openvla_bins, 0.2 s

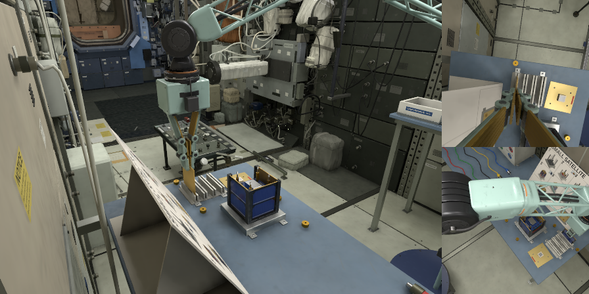R -97 43 845, 1 91 42, 86 -22 45, 1. Camera 1327, -1 -91 -42

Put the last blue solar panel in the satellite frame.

135 106 115 128 108 118 0
